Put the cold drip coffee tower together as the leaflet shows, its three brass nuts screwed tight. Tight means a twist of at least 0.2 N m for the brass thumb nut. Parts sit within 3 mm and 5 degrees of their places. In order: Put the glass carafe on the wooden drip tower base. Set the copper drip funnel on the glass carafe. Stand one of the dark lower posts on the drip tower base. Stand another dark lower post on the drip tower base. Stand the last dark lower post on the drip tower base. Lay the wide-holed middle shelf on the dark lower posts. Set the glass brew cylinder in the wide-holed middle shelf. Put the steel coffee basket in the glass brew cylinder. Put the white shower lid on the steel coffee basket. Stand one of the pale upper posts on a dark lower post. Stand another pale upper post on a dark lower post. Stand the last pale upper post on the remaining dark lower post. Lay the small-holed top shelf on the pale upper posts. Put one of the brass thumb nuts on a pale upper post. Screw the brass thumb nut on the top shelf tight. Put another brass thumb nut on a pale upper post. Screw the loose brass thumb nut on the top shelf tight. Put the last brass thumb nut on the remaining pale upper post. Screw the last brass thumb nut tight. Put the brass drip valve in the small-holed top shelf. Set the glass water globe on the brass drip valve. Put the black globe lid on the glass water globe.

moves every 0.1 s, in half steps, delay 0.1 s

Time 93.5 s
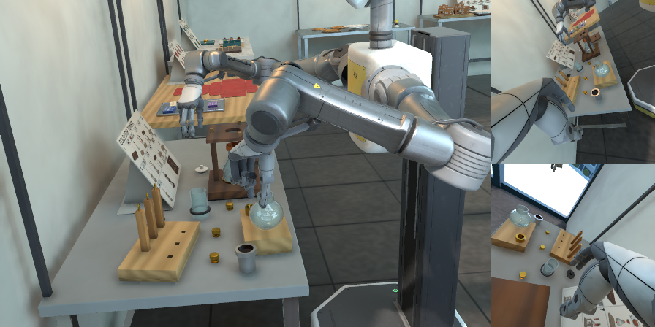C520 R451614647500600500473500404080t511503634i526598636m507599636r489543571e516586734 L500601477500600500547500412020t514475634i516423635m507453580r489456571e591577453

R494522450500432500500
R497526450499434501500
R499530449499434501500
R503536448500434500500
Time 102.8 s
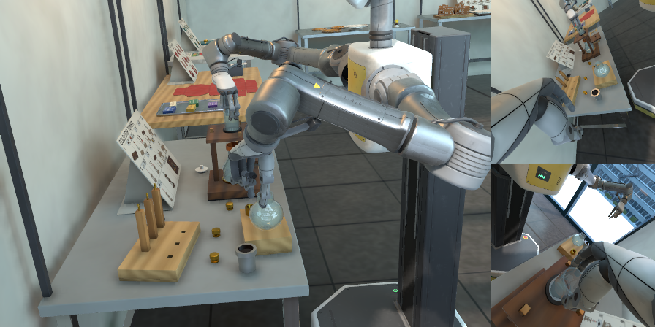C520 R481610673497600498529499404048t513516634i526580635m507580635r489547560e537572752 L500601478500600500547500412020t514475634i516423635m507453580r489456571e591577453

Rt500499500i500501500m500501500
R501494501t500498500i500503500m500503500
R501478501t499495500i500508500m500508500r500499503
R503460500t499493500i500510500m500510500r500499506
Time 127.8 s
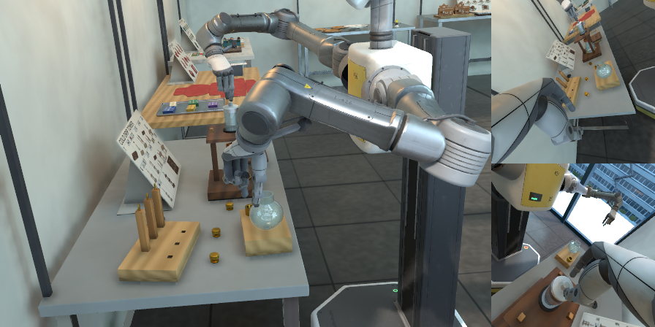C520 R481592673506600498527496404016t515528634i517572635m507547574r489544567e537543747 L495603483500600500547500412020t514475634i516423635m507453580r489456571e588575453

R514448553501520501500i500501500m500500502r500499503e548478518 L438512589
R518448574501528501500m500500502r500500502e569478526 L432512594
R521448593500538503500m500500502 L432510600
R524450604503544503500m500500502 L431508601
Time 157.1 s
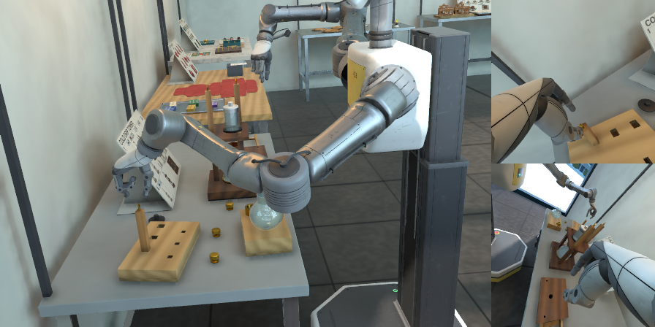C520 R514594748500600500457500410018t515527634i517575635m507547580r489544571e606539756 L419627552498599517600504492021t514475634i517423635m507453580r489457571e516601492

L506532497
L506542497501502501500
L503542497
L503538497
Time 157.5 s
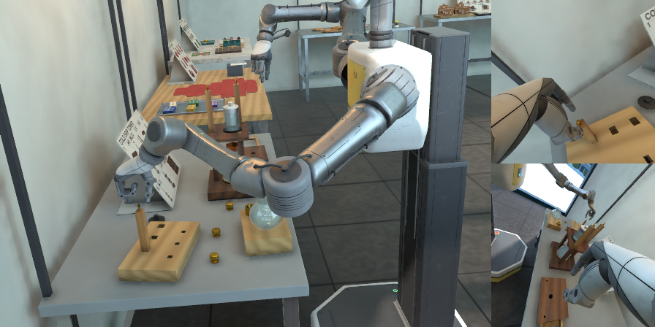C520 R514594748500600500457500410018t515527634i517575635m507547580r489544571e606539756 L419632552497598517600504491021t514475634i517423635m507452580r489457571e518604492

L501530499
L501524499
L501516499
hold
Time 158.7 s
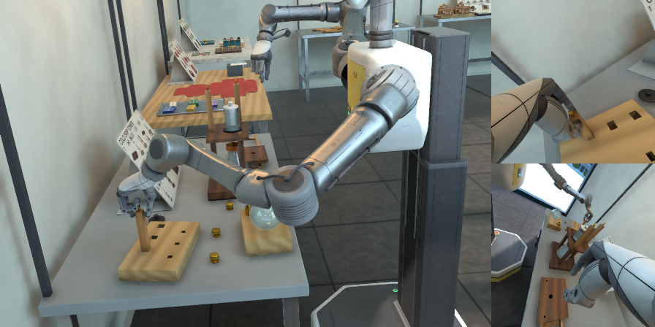C520 R514594748500600500457500410018t515527634i517575635m507547580r489544571e606539756 L419642552497598517599504491012t515470634i517429636m507453580r489457571e520609493

Lt500497500i500505500
Lt500497500i500505500
Lt500499500i500501500
Lt501491498i502510497m500500499r500500499
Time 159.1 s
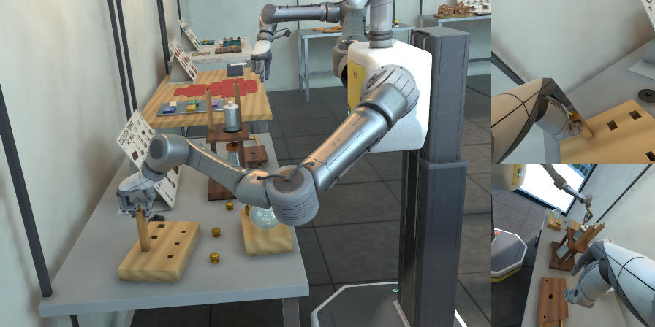C520 R514594748500600500457500410018t515527634i517575635m507547580r489544571e606539756 L419642552497598517599504491008t516468634i517434636m507453580r489457571e520609493

Lt502480493i504520492m500500496r500500497
Lt503472489i505527488
L501494499t502473489m500500497r500500497
L501488499t503473490i504527488m500500497r500500497
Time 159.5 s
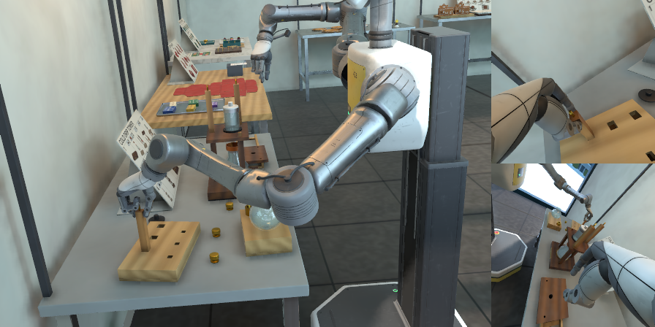C520 R514594748500600500457500410018t515527634i517575635m507547580r489544571e606539756 L419642552497598517600504491005t516465634i517436635m507452576r489457568e520609493

L503480497t503474490m500500497r500500497
L503472497t503473490m500500497r500500497e492482497
L501464499t503473490m500500497r500499497e490476495
L503460500t503473490m500500497r500499497
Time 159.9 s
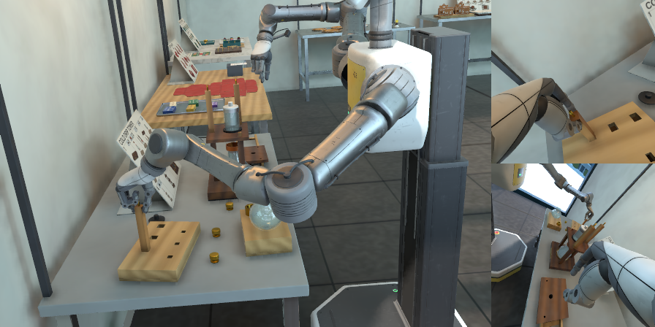C520 R514594748500600500457500410018t515527634i517575635m507547580r489544571e606539756 L419637552497598517599504491005t516465634i518436635m507452573r489456565e519607492

L501464499t503473490m500500497r500499497
L501470499t503473490m500500497r500499498
L503482497501500499500t503473490m500499497
Lt503473490r500499499
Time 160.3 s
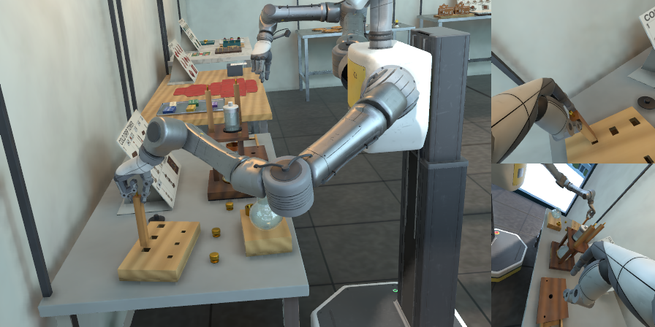C520 R514594748500600500457500410018t515527634i517575635m507547580r489544571e606539756 L419630552497598518600504491005t516465634i518436635m507452569r489455561e518603492

Lt503473490r499499499
Lt503473490
L503496503t504473490
L515486519t504473490r500499500
L530474540t504473490
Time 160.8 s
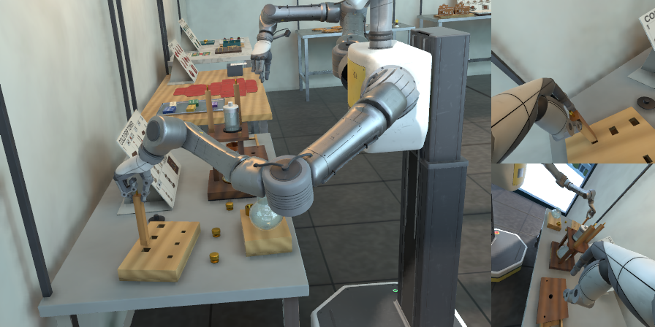C520 R514594748500600500457500410018t515527634i517575635m507547580r489544571e606539756 L419630552498598518600504491006t516465634i518436635m507451568r488454560e517603492

L544464558t504473490
L552456569t504473490
L557448581500504500500t504473490
L560444587499508499500t504473489
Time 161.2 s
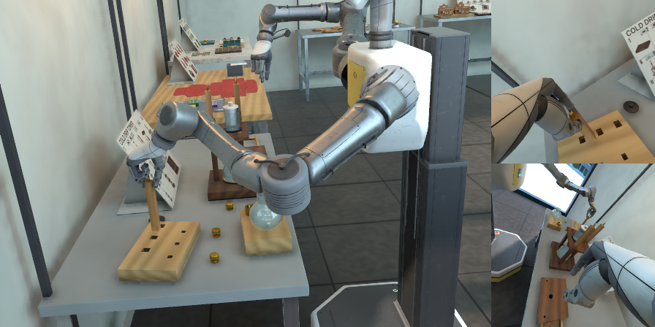C520 R514594748500600500457500410018t515527634i517575635m507547580r489544571e606539756 L427623564497598518600504491006t516465634i518436635m507451568r489453560e516603493

L563442589499518499500t504473489
L563438589500528500500t504473489
L561436588501534499500t504474490
L563438587500538497500e467462534
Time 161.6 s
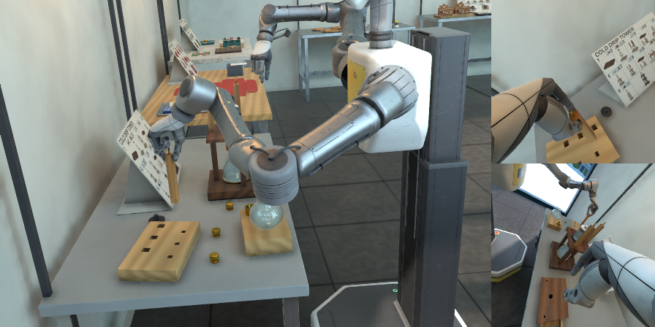C520 R514594748500600500457500410018t515527634i517575635m507547580r489544571e606539756 L440611583499598517598505479005t516465634i518436635m507451568r489453560e510599500

L561438588500542497500e466460537
L561438588501546499500e466460543
L561436588501548499500
L561438588500550500500
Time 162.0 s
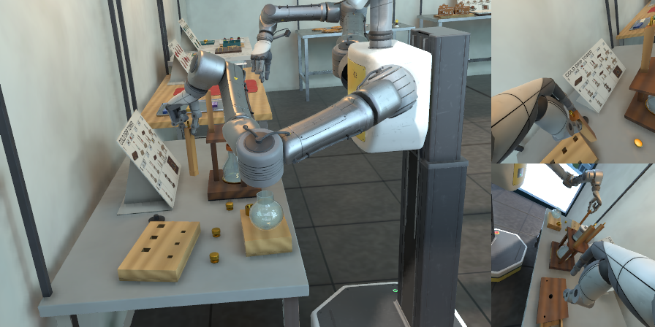C520 R514594748500600500457500410018t515527634i517575635m507547580r489544571e606539756 L453598603505599517587504451006t516465634i518436635m507451568r489453560e503591508

L561438591500552500500
L561440594501554499500
L562444595501556499500
L562450595501556499500
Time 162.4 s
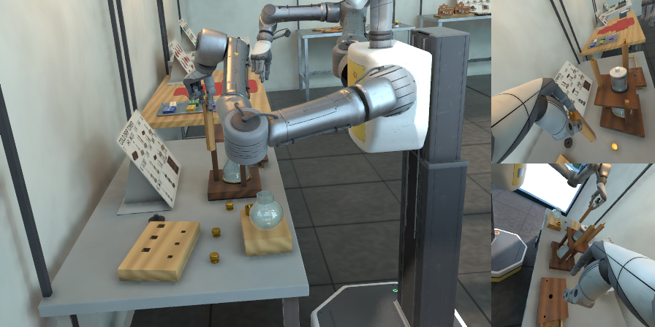C520 R514594748500600500457500410018t515527634i517575635m507547580r489544571e606539756 L467586622510599513563503422006t516465634i518436635m507451568r489453560e496581521

L562458595503554500500
L560466592503552500500
L553478582501544499500
L543490569501532499500
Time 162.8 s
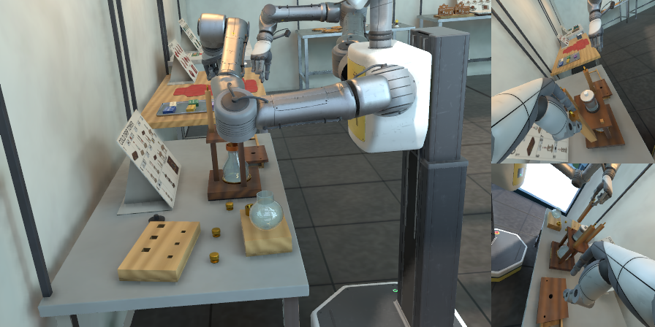C520 R514594748500600500457500410018t515527634i517575635m507547580r489544571e606539756 L480577643515599508527503404006t516465634i518436635m507451568r489453560e491574540

L533504549503516500500
L522514529
L511526512
L506530503
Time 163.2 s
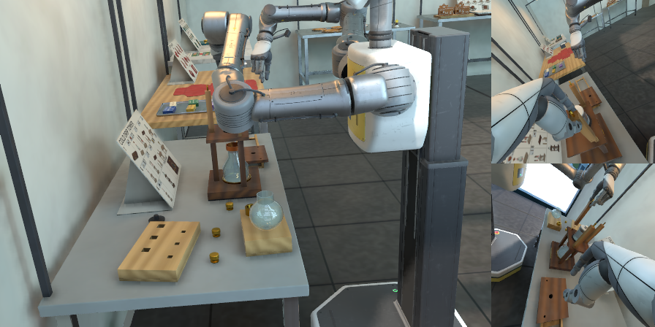C520 R514594748500600500457500410018t515527634i517575635m507547580r489544571e606539756 L487578654516599506513503401006t516465634i518436635m507451568r489453560e490573550

L503520500
hold
L503498497
hold
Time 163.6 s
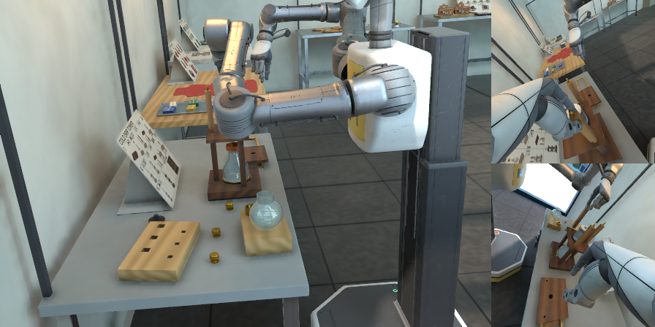C520 R514594748500600500457500410018t515527634i517575635m507547580r489544571e606539756 L487583655516599506513504401006t516465634i518436635m507451568r489453560e490576550

hold
Lt506473489
hold
L502498496
hold
L504498496
hold
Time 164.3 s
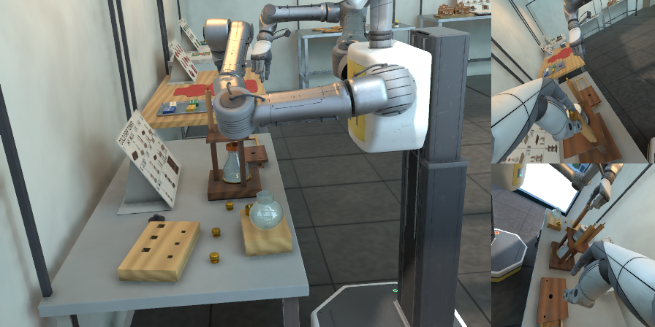C520 R514594748500600500457500410018t515527634i517575635m507547580r489544571e606539756 L487583655516599506513504401005t516465634i518435635m507451568r489453560e490577550

hold
L501504499500498500500
L501508499500496500500
L503510497t507474489
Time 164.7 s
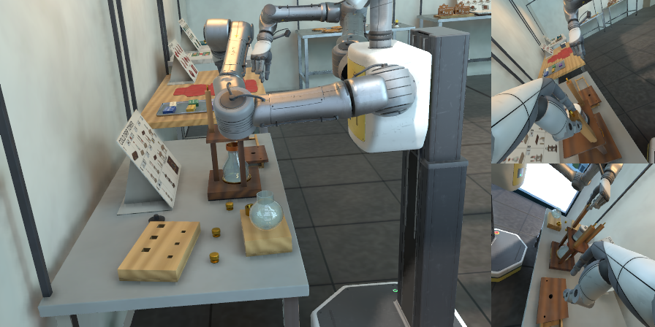C520 R514594748500600500457500410018t515527634i517575635m507547580r489544571e606539756 L487583655516599506514504401005t516465634i518435635m507451568r489453560e490577550

L503510497t507473489
L503512497t507473489
L503512497t507474490
L501508499t507473490
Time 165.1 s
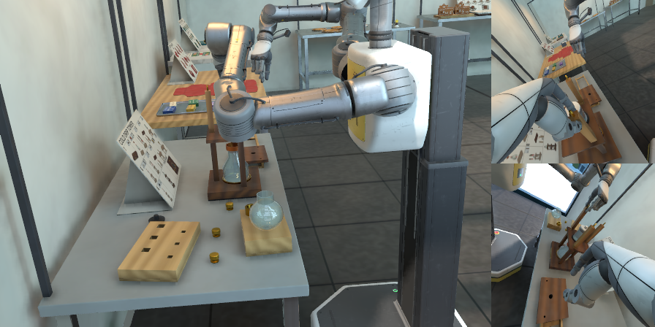C520 R514594748500600500457500410018t515527634i517575635m507547580r489544571e606539756 L487586655516599506515504401005t516465634i518435635m507451568r489453560e490579549

Lt507473490
Lt507473489i504526488
Lt507473489
L503498497t507473490
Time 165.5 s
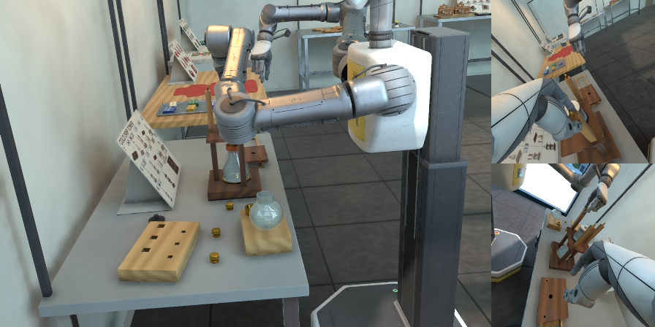C520 R514594748500600500457500410018t515527634i517575635m507547580r489544571e606539756 L487587655516598506515504401006t516465634i517436635m507451568r489453560e491580549

L503506497500496500500t507473490i505526489
L503514497500494500500t507473490
L504510496t507473489
Lt507473490
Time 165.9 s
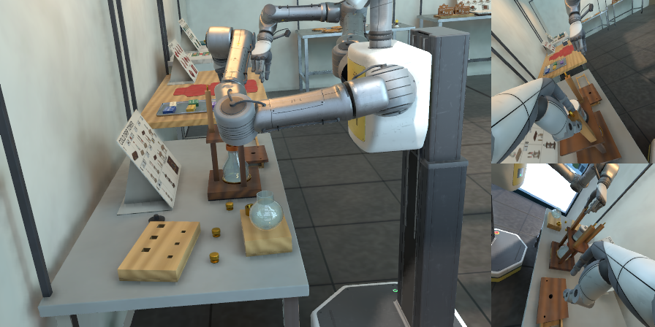C520 R514594748500600500457500410018t515527634i517575635m507547580r489544571e606539756 L487589655516598507517504402006t516465634i517436635m507451567r489453560e491581548

Lt507473490
Lt507473490
Lt507473490
Rt499496501i500505501m500500504 Lt507473490
Rt497485502i502514502m499505524 Lt507473490
Rt496474501i505528501m497530547 Lt507473490
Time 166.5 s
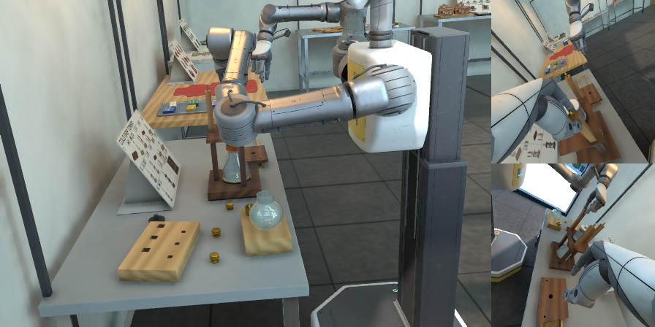C520 R514594748500600500457500410019t515526634i517576635m507547581r489544571e606539756 L487589655516598507517504402005t516465634i517435635m507451567r489453560e491581548

Rt495471499i506527500m498553548 Lt507473490
Rt496477497i506522498m499554529 Lt507473490
Ri505511498m503538509 Lt507473490
Rm503518501 Lt507473490
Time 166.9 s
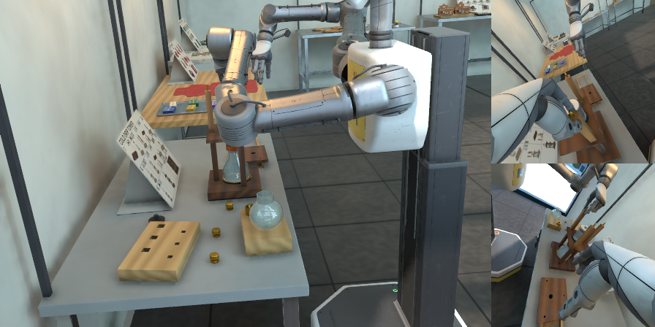C520 R514594748500600500457500410090t509495634i523608636m504594635r489544571e606539756 L487589655516598507517504402005t516465634i517435635m507451567r489453560e491581548

Lt507473490
Rt501504500i500499500m501498499 Lt505480493i503520492
Rt501507501i500496501 L501500499t502493498i501507498
Rt501507501i500495501m500496500 L501498499t500501500i500499500
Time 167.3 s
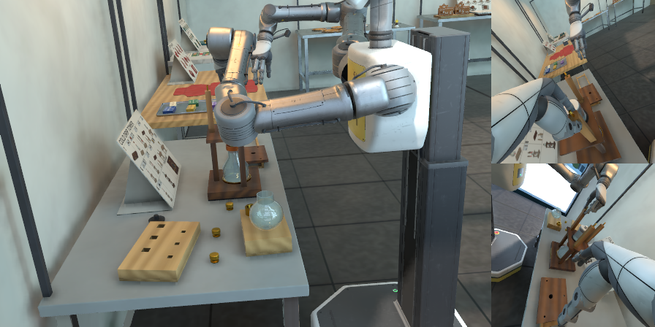C520 R514594748500600500457500410104t509491633i526612635m507611636r489544571e606539756 L487589655516598507517504402006t516465634i517435635m507451567r489453560e491581548

Rt501505500i500495500m500495500 L503498497
hold
Rt500501500i500497499 Lt500501500i500500499
R502502496t500503500i500499500m500498500 L503494497t500502500i500498500
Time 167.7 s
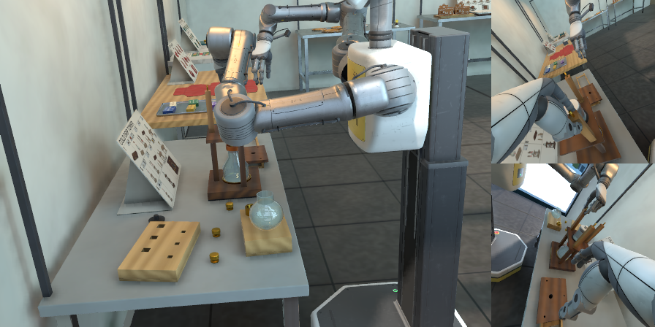C520 R514594748500600500457500410089t510499634i526605636m507605635r489544571e606539756 L487588655516598507517504402009t516467634i517433636m507451567r489453560e491581548

R496524490500494500500t500499500i500499500m500499500 L503476497t499506500i499493500m500501503r500501503
R491550481500488500500t500499500 L503456497t499509500i500490500m500501505r500503506
R482576473500484500500 L502436493t499506500m500501509r501503507
R478592468501482501500 L500426486501498501500i500496500r501502507
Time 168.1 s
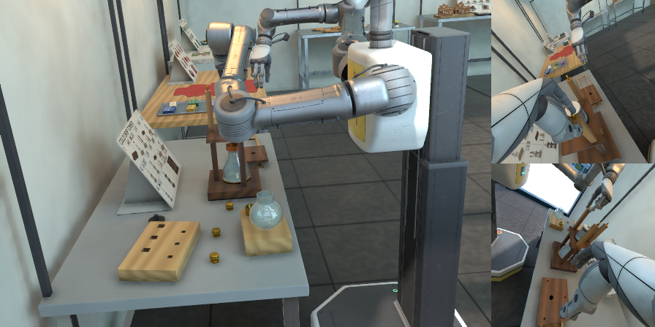C520 R513600746500600500461500408088t510499634i526603636m507603635r489544571e604539756 L488584655516598507517504402017t515473634i516427635m507452570r489454563e490577549

R476604463500478503500 L501432472500498503500m499500506
R476612457499474501500 L500446456499498501500m499500504r500500503
R476616457500472500500 L499464435499496501500i500501500
R474616458501472501500 L499478418499494501500
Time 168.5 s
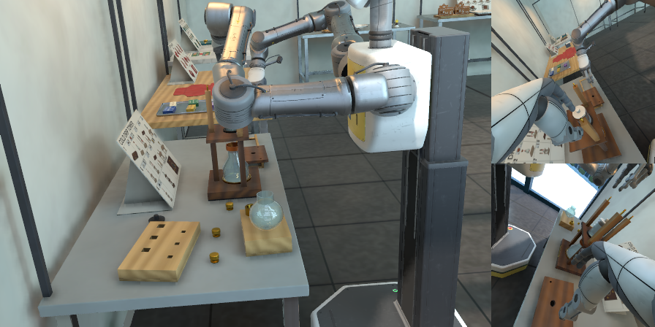C520 R507622739501600499476499403089t510498634i526603636m507603635r489544571e590541759 L487570649514599507519504402022t514476634i516423635m507453578r490456570e490569546

R476612460501472501500 L499492400497492503500m500500501
R478608463501474501500 L499502385498492504500
R482598470500480503500e411536493 L501512378497494503500
R488582478500484503500 L502518377497494503500
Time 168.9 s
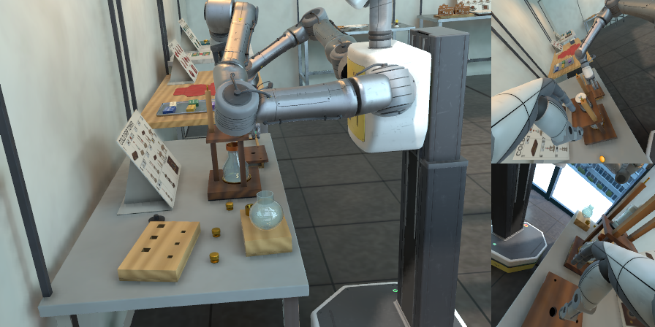C520 R501648731501600500497500400089t510498634i526603635m507603635r489544571e568547760 L486568629511599507524504403021t514476634i517423635m507453580r489456571e493570528

R493562487501490501500 L502518377497492503500
R500548494501496501500 L503516376496490501500
R501524499 L503514376494492503500e552520407
L505512374496492504500e558522412
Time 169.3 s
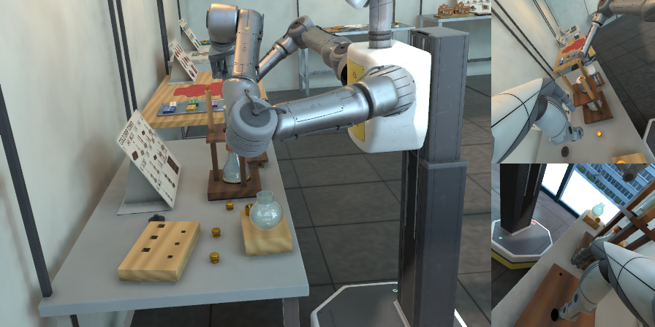C520 R499663728501600500505500400089t510498634i526603635m507603635r489544571e557554759 L486572603508599506530504405021t514476634i517423635m507453580r489456571e501575506

L508512374497492503500
L509514376496492501500
L510514377494492503500
L512516376494492503500
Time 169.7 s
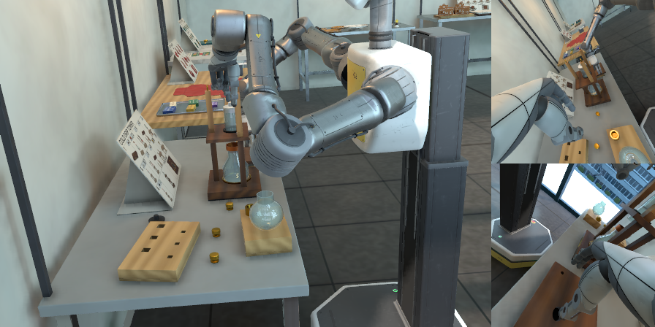C520 R499664728500600500505500400089t510498634i526603635m507603635r489544571e557554758 L486574576505600505536503407021t514476634i517423635m507453580r489456571e516579485

L515520376496492501500
L516522377496494501500
L516526377496494501500e596518445
L519530377497494500500e595524455
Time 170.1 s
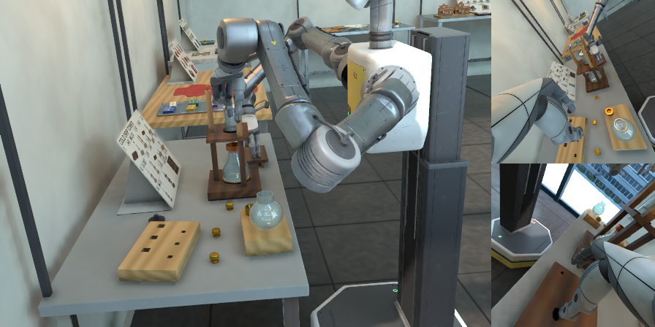C520 R499664728500600500505500400089t510498634i526603635m507603635r489544571e557554758 L489578550502600503541502409021t514476634i517423635m507453580r489456571e537581469

L520532379497496500500
L519534380496496501500
L520534382496496501500
L520536382496496498500
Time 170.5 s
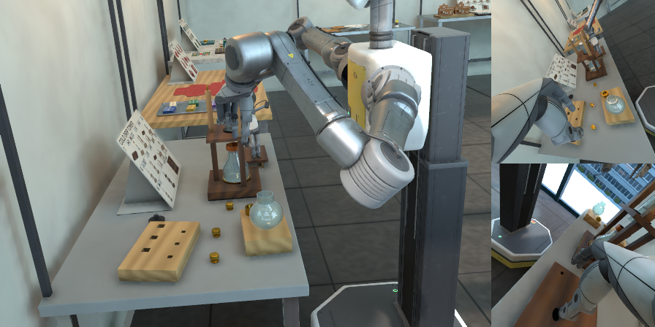C520 R499664728500600500505500400089t510498634i526603635m507603635r489544571e557554758 L492585524500600502545502411021t514476634i517423635m507453580r489456571e558586459

L520538382496496498500e561532492
L522540383
L522540386e557514493
L520538393497500500500e557492490
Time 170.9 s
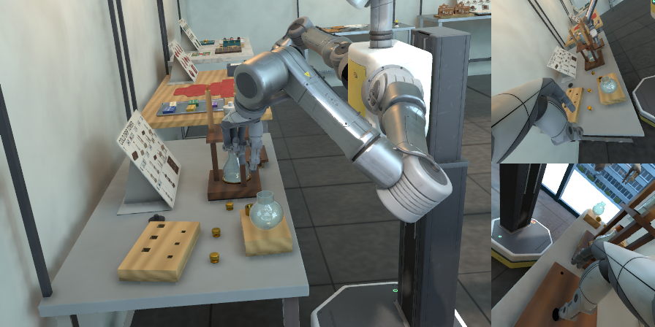C520 R499664728500600500505500400089t510498634i526603635m507603635r489544571e556554758 L496593499500600502547501412021t514476634i517423635m507453580r489456571e573594457

L518532409
L516526427e531490495
L510516458
L505506485
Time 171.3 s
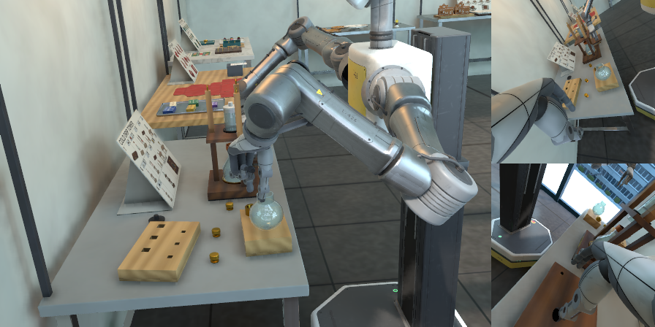C520 R499664728500600500505500400089t510498634i526603635m507603635r489544571e557554758 L500600479499600501547502412021t514476634i517423635m507453580r489456571e583593456

hold
hold
hold
hold
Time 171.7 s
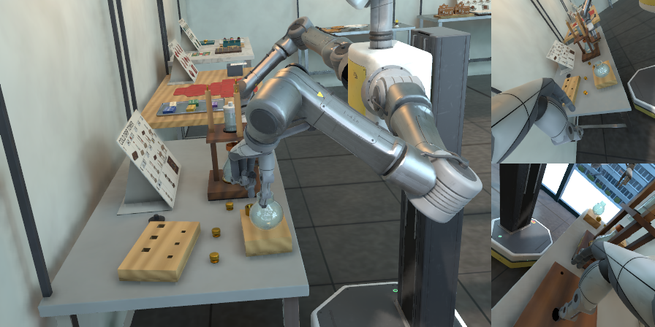C520 R499664728500600500505500400089t510498634i526603635m507603635r489544571e557554758 L500601477500600500547500412021t514476634i517423635m507453580r489456571e584593455

R501500501 L501498501
R503500503 L503498503
hold
R501498501
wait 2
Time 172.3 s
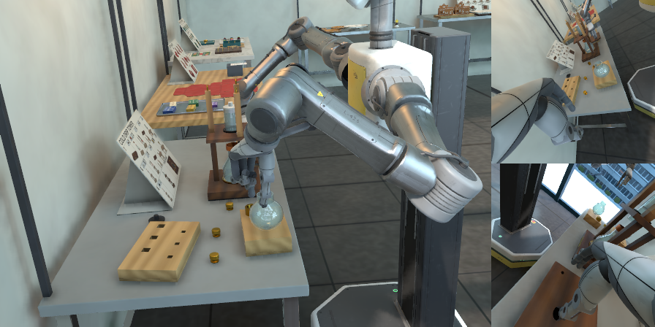C520 R499664728500600500505500400089t510498634i526603635m507603635r489544571e557554758 L500601478500600500547500412021t514476634i517423635m507453580r489456571e584593455

R500516500
R500532500501498501500
R501532501
R503522500
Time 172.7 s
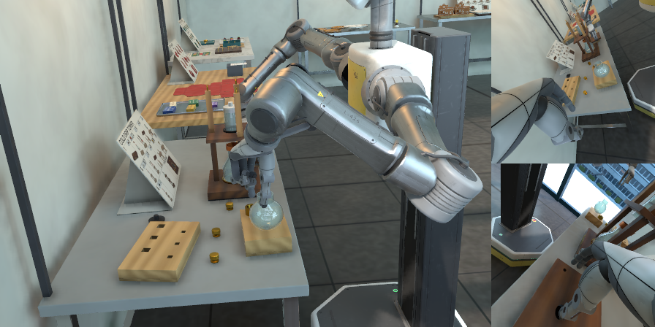C520 R499668728500600500506500400089t510498634i526603635m507603635r489544571e555556758 L500601478500600500547500412021t514476634i517423635m507453580r489456571e584593455

R503518500t500501500
L498498504
hold
Rt501504501
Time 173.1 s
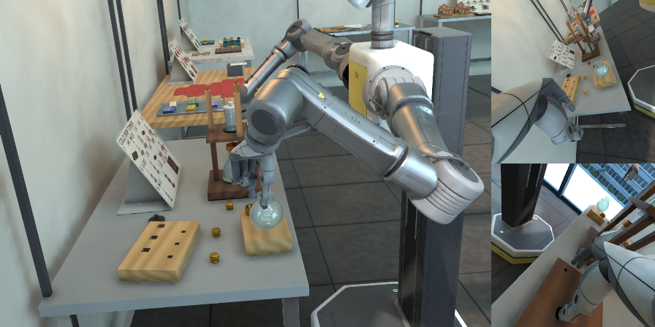C520 R499669727499600503506503400091t510496633i526603635m507603635r489544571e554557758 L500601477500600501547501412021t514476634i517423635m507453580r489456571e584593455

Rt501505501i500499500m500498500
R501518507t501508501i500495500m500495500
R503524509t501507501m500495500
Rt501507501i500495500m500495500
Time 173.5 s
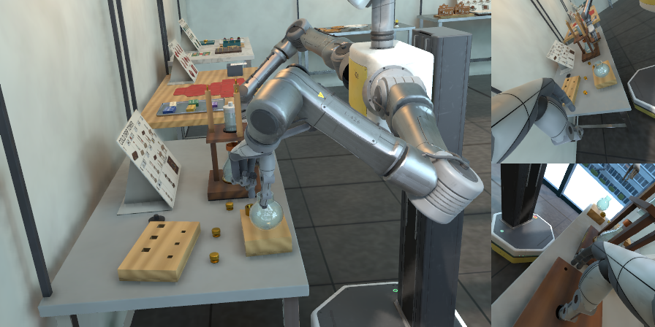C520 R499669728498600504505504400086t510498633i526600636m507600635r489544571e554556758 L500601477500600501547501412021t514476634i517423635m507453580r489456571e584592455

Rt501507501i500495500m500495500
Ri500499500m499500500
Ri500501500
hold
hold
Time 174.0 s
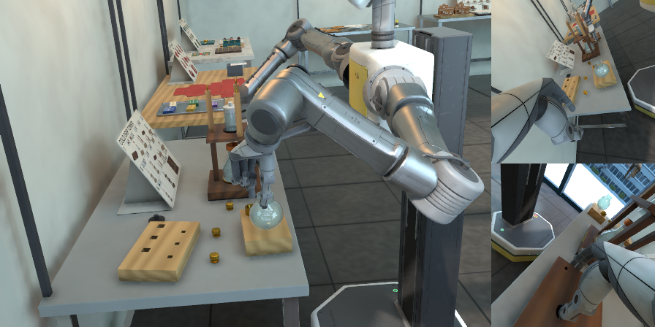C520 R499669728498600505505505400084t510499633i526599635m506599635r489544571e554556758 L500601477500600501547501412021t514476634i517423635m507453580r489456571e584592455

Rm501500500
hold
Rt501507500
hold
R503520506
R504514504t501507500
R504506502t501507500m500499500
